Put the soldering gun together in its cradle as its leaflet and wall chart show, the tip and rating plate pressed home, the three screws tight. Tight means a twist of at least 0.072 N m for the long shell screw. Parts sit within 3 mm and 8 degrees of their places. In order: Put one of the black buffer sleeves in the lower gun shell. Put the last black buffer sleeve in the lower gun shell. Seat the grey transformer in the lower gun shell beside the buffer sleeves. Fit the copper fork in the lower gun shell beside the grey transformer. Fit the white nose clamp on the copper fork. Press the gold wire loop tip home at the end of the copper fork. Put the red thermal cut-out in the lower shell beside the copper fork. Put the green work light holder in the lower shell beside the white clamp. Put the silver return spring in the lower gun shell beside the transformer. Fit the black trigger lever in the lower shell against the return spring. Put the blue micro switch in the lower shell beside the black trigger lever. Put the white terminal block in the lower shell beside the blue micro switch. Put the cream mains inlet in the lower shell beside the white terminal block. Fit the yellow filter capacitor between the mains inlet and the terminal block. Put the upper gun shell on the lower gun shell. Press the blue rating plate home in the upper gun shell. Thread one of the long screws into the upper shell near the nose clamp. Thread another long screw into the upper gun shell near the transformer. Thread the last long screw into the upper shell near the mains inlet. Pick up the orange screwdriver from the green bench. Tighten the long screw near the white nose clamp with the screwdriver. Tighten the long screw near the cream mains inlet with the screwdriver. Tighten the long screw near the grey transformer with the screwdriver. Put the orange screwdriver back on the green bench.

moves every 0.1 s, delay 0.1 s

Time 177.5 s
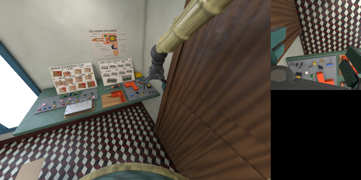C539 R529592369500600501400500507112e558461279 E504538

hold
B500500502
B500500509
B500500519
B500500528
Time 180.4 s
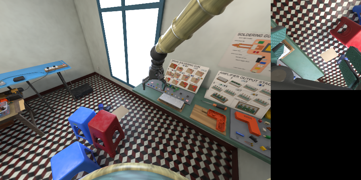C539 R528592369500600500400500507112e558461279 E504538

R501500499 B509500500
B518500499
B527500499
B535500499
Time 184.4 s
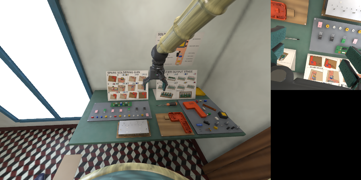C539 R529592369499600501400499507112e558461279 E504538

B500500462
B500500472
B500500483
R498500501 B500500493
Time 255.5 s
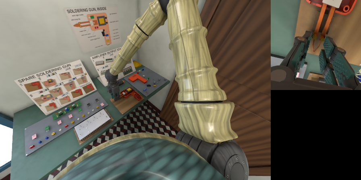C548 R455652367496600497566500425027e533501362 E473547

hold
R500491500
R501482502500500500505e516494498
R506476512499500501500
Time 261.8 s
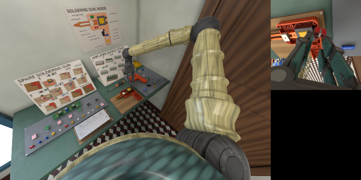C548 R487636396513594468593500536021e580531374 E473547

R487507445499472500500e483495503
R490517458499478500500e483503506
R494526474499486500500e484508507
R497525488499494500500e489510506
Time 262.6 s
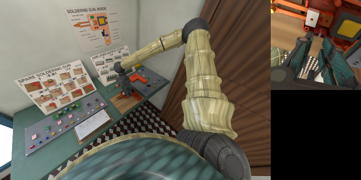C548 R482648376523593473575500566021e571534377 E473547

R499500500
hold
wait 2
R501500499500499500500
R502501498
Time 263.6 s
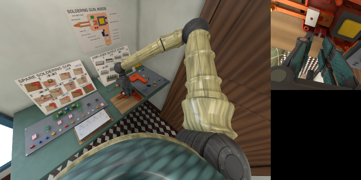C548 R483650376524593473574500567021e571534377 E473547

hold
hold
hold
R500500500500500500514
R500500500500500500505
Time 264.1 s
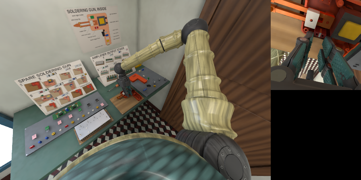C548 R483651376524593473574500567021e570535377 E473547

hold
hold
hold
hold
R500491499
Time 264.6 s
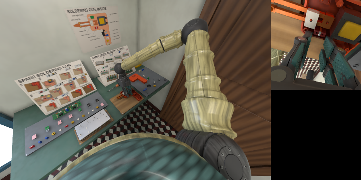C548 R483651376524593473574500567027e571535377 E473547

R501482501501501501496
R508478509503506502500
R518479519505512504500
R527487530508518506500e548498484
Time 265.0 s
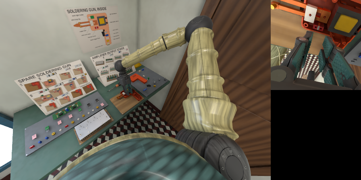C548 R485643379520595475579500562023e580530373 E473547

R533495537510523506500e552505483
R534499539511525505500e549505482
R533501539512525504500e542504482
R533501539513524503500e536504483
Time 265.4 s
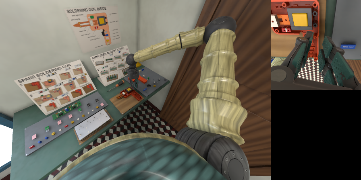C548 R499641395504599485595501531023e600532366 E473547

R533501540514524502500e530503485
R532501541514525500500e522501488
R531502541514525499500e515499490
R531501541514524498500e508497493
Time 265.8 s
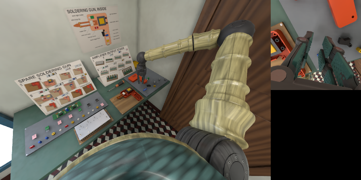C548 R514642413500600504600501494023e611533360 E473547

R531501541514524496500e502496497
R530501542513525495500e496495501
R529502542512524494500e489495505
R526503537511521494500e486495507
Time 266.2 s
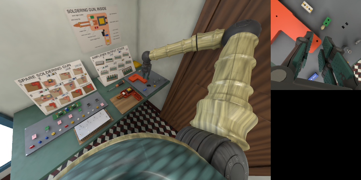C548 R528643431509597521591500458023e610532360 E473547

R520505529509517495500e485497508
R512507518506510496500
R505509508503505497500
R501506503
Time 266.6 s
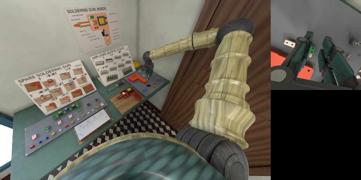C548 R536646442520594528580500440023e606532363 E473547

hold
hold
hold
hold
R499505500
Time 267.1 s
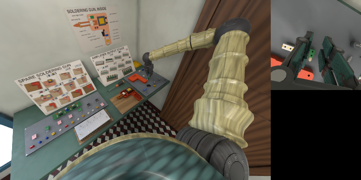C548 R536647443522593528579500439023e605532363 E473547

R499511500500499500500
R499513500
R500511499
R500506499
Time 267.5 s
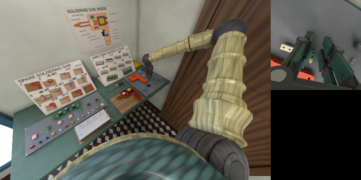C548 R536652443521593528580500440023e603533365 E473547

hold
hold
R499499500500500500486
hold
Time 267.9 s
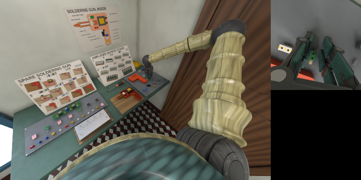C548 R536653443521593528580500440022e603533365 E473547

R500500499
R500500499
hold
R500500500500500500496
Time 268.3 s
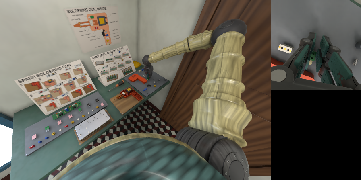C548 R536653443521594528580500440012e603533365 E473547

hold
hold
R499490500e504498497
R498480499e505495495
R494468494e505488492
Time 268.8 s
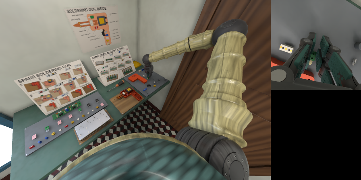C548 R535649443521594528580500440012e605532363 E473547

R486463488500501499500e502484492
R473470479500503499500
R462485470499504499500
R457495465499504500500e473486507
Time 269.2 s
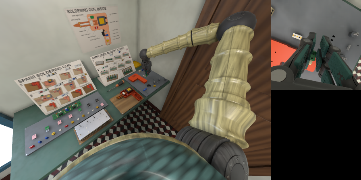C548 R525637434522593528578500437012e601525362 E473547

R456499464500504500500e472488508
R457500464500504500500e469490509
R456500464499504500500e466490509
R456500464499504500500e464491509
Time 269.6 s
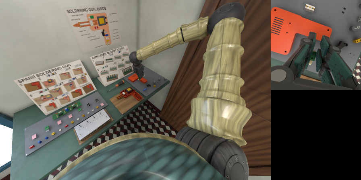C548 R506636418524593526574500432012e587519366 E473547

R456500464500504500500e462490508
R456500464500504501500e461491507
R457500465499504500500e460492506
R458502465499503500500e458495506
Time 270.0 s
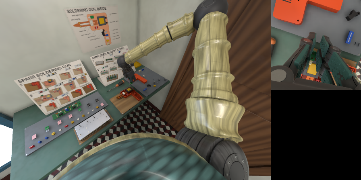C548 R487636403526593525569500428012e569515369 E473547

R459507467500503500500e458498506
R469514475500503501500e465504507
R480521484499502501500e474509507
R492521493e485510506
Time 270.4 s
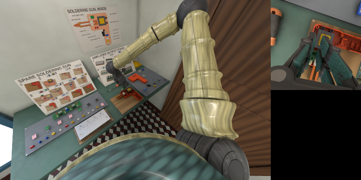C548 R473642391527593524566499425012e553516372 E473547

R498516498e493509505
R500507499e499506503
hold
R500500500
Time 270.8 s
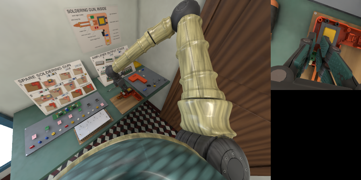C548 R473647391527594523566500425012e552519373 E473547

hold
hold
hold
R501500499
R501501500500501501500
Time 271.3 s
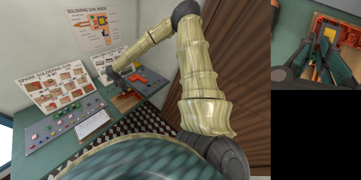C548 R473647391527594523566500425012e552519373 E473547

R501503500
R501505500
R500507500
R499508500
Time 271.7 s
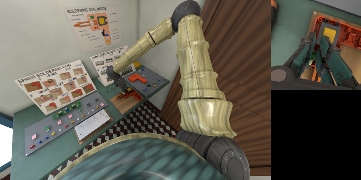C548 R473649391526594523566500425012e552520374 E473547

hold
R500502500
hold
hold
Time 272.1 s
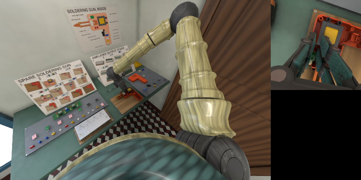C548 R473650391526594523566500425012e551521374 E473547

R500500500500500500514
R500500500500500500506
hold
hold
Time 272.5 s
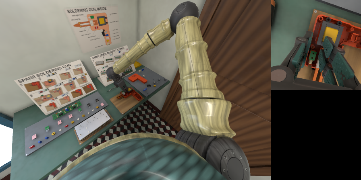C548 R473650391526594523566500424019e551521374 E473547

hold
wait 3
R500491500
R503483501499501500505e511493496
R517482509498509502500e528497496
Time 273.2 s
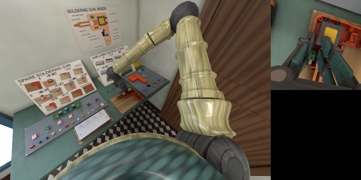C548 R473648391526594523566500424018e553519373 E473547

R535488518497518504500e544502496
R547493524497524506500e554507494
R552497526497526506500e558511493
R553498527497527506500e557514491
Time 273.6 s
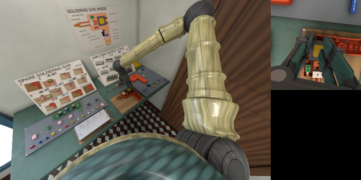C548 R489643399524596511542500409024e575521370 E473547

R552498527498527507500e557514488
R553499526499527507500e556515485
R554499527500527506500e554515482
R555499527501527506500e551517480
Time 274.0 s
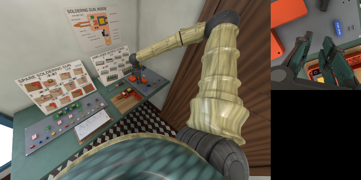C548 R513643411516599500501499400024e600528364 E473547

R555498526501527506500e550518478
R555499525502527506500e547518477
R554501525503526506500e543519477
R546505521503522505500e535518480
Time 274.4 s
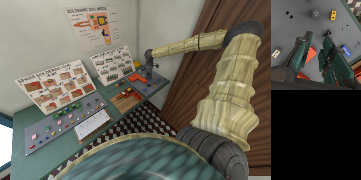C548 R537643423505600497461499408024e622537354 E473547

R536509516503517503500e525517486
R519512509502510501500
R506513503
R499508499
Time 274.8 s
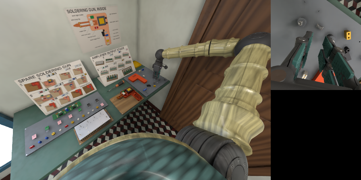C548 R550647429499600499442499419024e628542351 E473547

hold
R499499499
R500499500
hold
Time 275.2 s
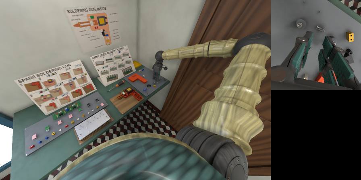C548 R550649429500600500442500419024e628542351 E473547

hold
hold
hold
hold
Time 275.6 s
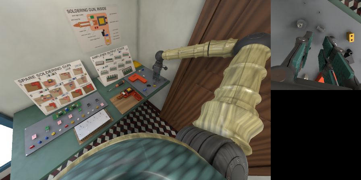C548 R550648429500600500442500418024e628542351 E473547

R502503498500505500500
R504507496500510500500
R505509496501512500500
R505509496501511500500
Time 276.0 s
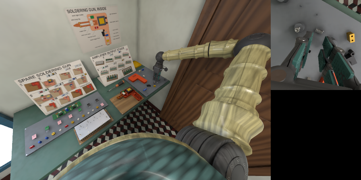C548 R552651428500600500433500426024e629543351 E473547

R504510496500509500500
R502510498500506500500
R500510500e500506502
R500509500e500506502
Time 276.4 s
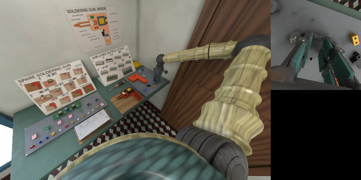C548 R553656427500600500426500433024e629544351 E473547

R500505499
hold
hold
R500499500500500500489
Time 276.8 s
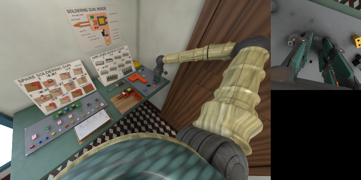C548 R553657427500600500426500433024e629545351 E473547

hold
hold
R499499499
R499499499500500500494
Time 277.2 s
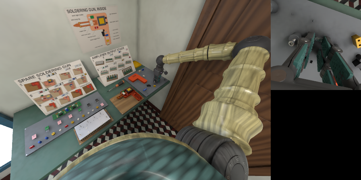C548 R553657427500600500426500433017e629545351 E473547

hold
hold
R499489500
R498478501
R491468510
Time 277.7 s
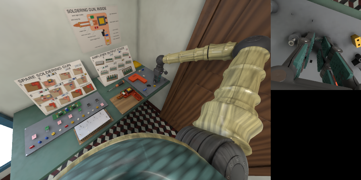C548 R553654427499600500426500433017e630544350 E473547

R483467521
R473478534500501499500e465484523
R466493542e453491532
R466508542e451499533
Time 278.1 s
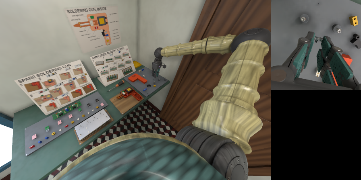C548 R544643439500600500426500433017e615537359 E473547

R471518537e456507529
R483525522501501501500e472510519
R494527507e488511510
R500522500e498509504
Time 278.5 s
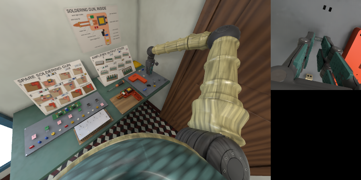C548 R534652451500600499425500434017e602541368 E473547

R501515498501500500500e500507502
hold
R500501499
hold
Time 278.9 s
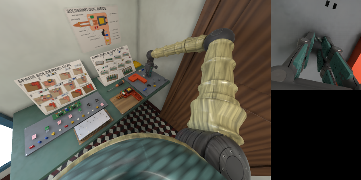C548 R534657451500600500425500434017e601542369 E473547

hold
hold
R500500500500500500514
R500499499500500500508
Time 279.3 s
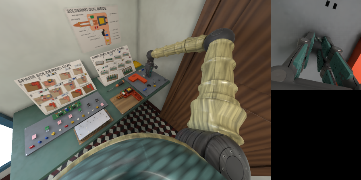C548 R535657451500600500425500434024e601542369 E473547

R499499499
hold
hold
hold
R500490500
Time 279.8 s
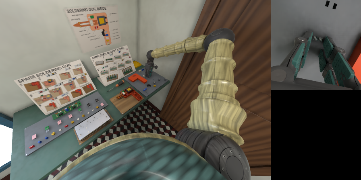C548 R534657451500600500425500434025e601542369 E473547

R499480500500498500494
R498472497501490501500
R497472495502481502500
R496481494502471503500e517501491
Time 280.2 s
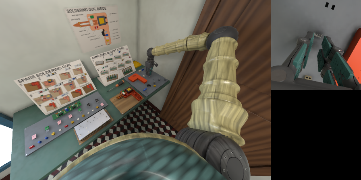C548 R534648451499600501432500426019e605539366 E473547

R495492493502464504500e517510494
R496498493502462504500e517513494
R496499493501462505500e514512495
R497499492500461505500e512514497
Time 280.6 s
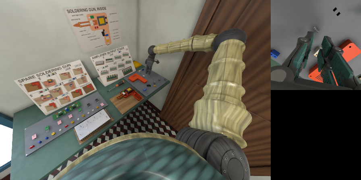C548 R532645448492600502480500402019e612543363 E473547

R498499493499461505500e510515498
R499500493499462505500
R499501494498463505500
R498503494498467505500
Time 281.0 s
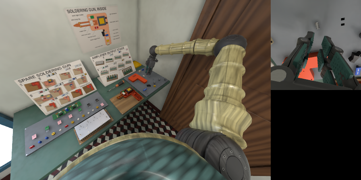C548 R532645445485599494537500407019e614549363 E473547

R499507495498473504500
R500511497499483502500
R500514499
R499509500
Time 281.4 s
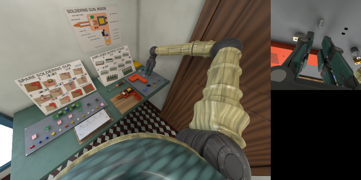C548 R532649443484598486566500425019e613552365 E473547

R499502499500500500500
R500499499
hold
hold
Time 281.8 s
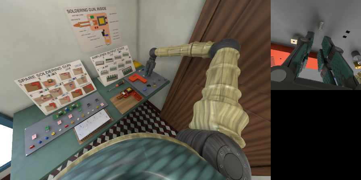C548 R532650444484598486566500425019e613552365 E473547

hold
R503503502500497500500
R506506505500495499500
R505508505499496499500e497507503
R502509503500497500500
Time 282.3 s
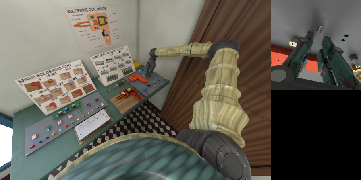C548 R533652445485598485570499428019e612554366 E473547

R501509500
R500506499
R499503499500500500500
R499501500
